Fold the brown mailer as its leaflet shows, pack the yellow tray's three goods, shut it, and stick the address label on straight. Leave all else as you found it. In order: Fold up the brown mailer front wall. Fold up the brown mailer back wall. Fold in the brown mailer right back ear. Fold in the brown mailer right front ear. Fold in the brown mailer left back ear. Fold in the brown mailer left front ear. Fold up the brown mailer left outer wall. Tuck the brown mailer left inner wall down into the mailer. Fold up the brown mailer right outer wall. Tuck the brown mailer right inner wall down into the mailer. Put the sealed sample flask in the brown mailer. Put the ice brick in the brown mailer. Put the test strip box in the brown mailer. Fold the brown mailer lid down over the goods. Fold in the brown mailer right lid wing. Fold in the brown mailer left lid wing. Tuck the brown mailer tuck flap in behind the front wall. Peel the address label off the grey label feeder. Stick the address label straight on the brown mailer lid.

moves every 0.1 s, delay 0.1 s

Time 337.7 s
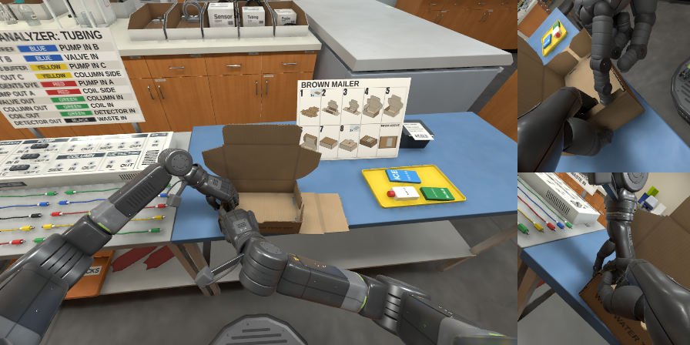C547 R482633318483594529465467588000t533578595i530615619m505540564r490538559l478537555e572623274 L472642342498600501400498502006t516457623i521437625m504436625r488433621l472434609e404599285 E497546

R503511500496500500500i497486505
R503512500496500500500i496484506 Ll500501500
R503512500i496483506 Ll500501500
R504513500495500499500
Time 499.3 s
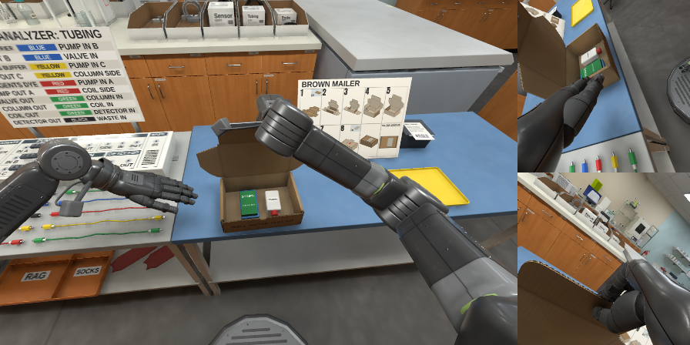C547 R504579365497586551495449586000t515535624i521548625m504550623r488552621l473557609e575588309 L433617324492600497406492468030t555396574i526356597m504347602r482355597l460379588e374582257 E497546

R502503489512500501500e511508492
R501503490512500501500
R501504491512500501500
R501505491512500501500i499494497l500499500
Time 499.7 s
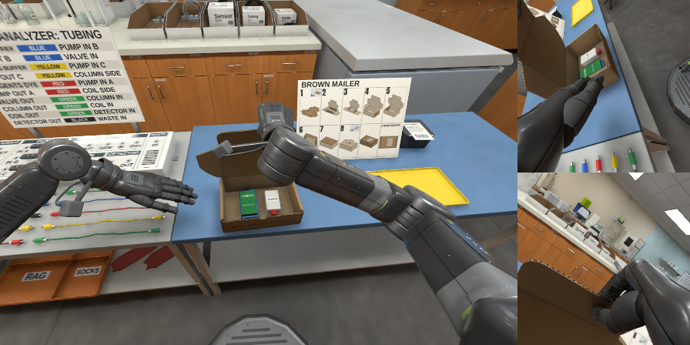C547 R504580361496577564496436577000t515534624i521548625m504550623r488552621l473557609e579591306 L433617324492600498406492468030t555396574i526356597m504347602r482355597l460379588e374582257 E497546

R501506492512500501500
R501508492512500501500 Ll500501501
R501507494510500501500 Ll500498497
R501506497506500500500
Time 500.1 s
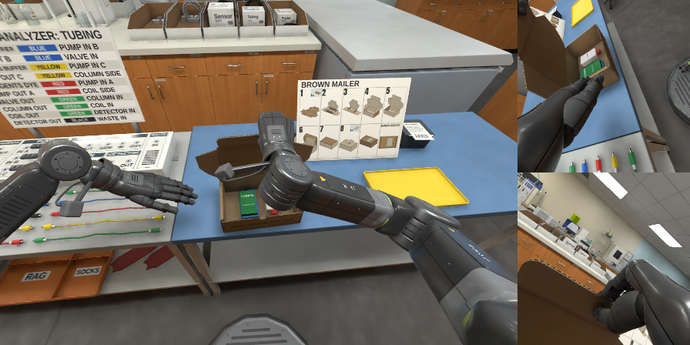C547 R504581359495566575497425566000t515535624i521548625m504551623r488552621l473556609e582595302 L433617325492600498406492468030t555396574i526356597m504347602r482355597l461380589e373582258 E497546

hold
hold
R500503501
hold
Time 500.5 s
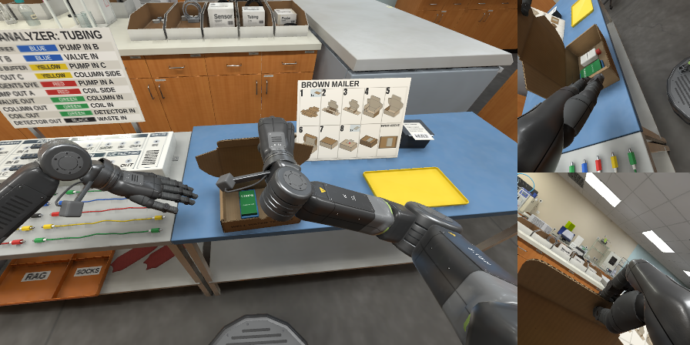C547 R504581358495563577497423563000t515535624i521548625m504551623r488552621l473556609e582596302 L433617325492600498406492468030t555396574i526356597m504347602r482355597l461379588e373582258 E497546

R500503500500500500500
R501504499502500500500
R502506497505500501500
R502507496507500501500
R502508495508500501500
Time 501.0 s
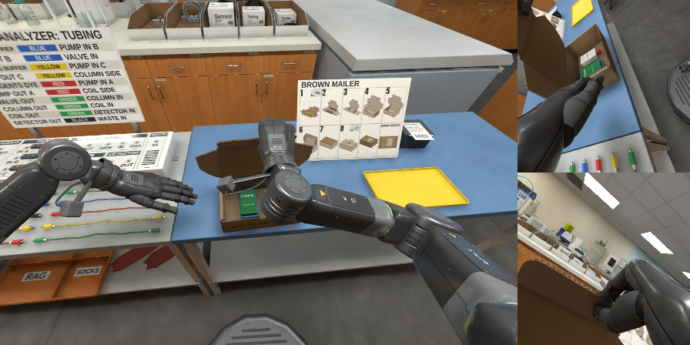C547 R504582357494560580497420560000t515536624i521548625m504551623r488552621l473556609e583597300 L433617325492600498406492468030t555396574i526356597m504347602r482355597l461379588e374582258 E497546

R501509495508500501500e505506493
R501509496509500501500e505506493
R501509497509500501500t504520493m500497499r500497498l500499499e504506493
R501510497508501501500
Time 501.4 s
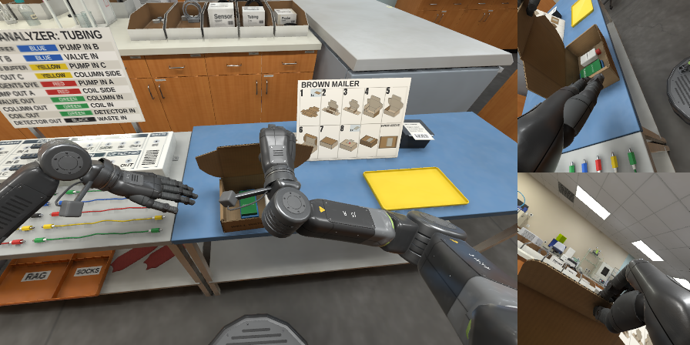C547 R504583355493550586499413550000t515536624i521548625m504551623r488552621l473556609e585599297 L433617325492600498406492468030t555396574i526356597m504347602r482355597l461379588e373582258 E497546

R501510497508501501500
R501510498508500501500
R501511498508500501500
R501511498508500501500
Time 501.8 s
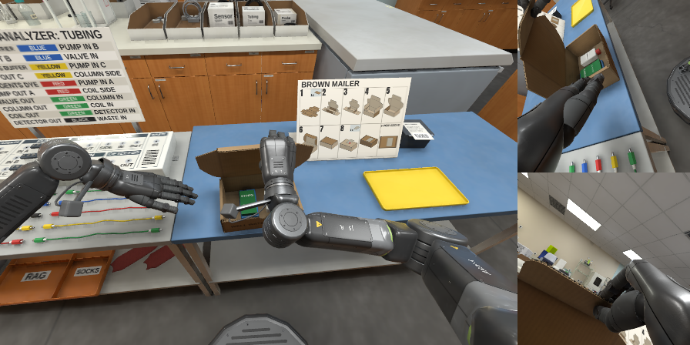C547 R505585354492539592500408540000t515537624i521549625m504551623r487552621l473555609e587602294 L433617325492600498406492468030t555396574i526356597m504347602r482355597l461379588e373582258 E497546

R501511499508500501500
R501512499508500501500 Ll500501501
R501512499508501501500 Ll499498497
R501512499508501501500
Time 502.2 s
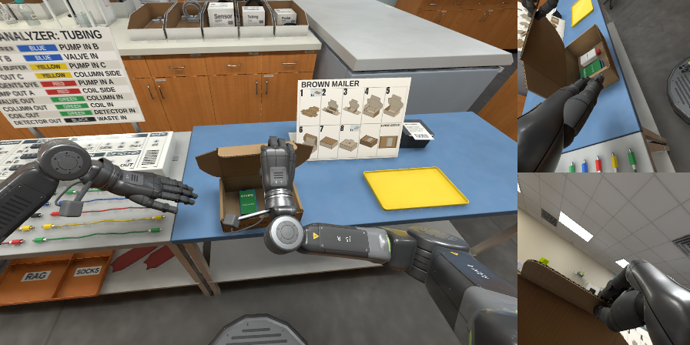C547 R505588353492528596502404528000t515537624i521549625m504551623r487552621l473555608e587604292 L433617325492600498406492468030t555396574i526356597m504347602r482355597l461380589e373582258 E497546

R501511500508500501500
R501511500508500501500e499502499
R501511501507500501500t503518493i499493497m501496498l500501500
R501510501507500501500
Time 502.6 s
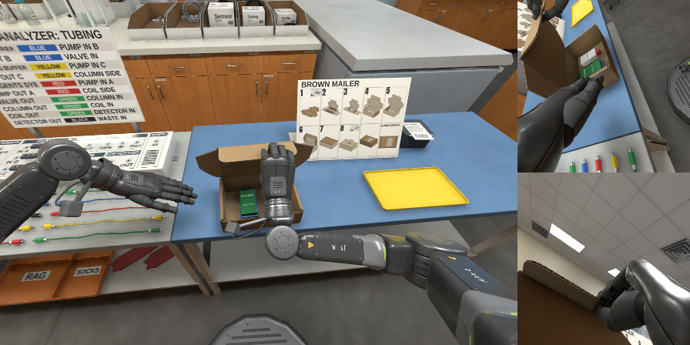C547 R505590352492516598503401517000t515537624i521549625m504551623r487552620l473555608e587605291 L433617325492600498406492468030t555396574i526356597m504347602r482355597l460379588e373582258 E497546

R501509501506500501500
R501509501505500501500
hold
hold
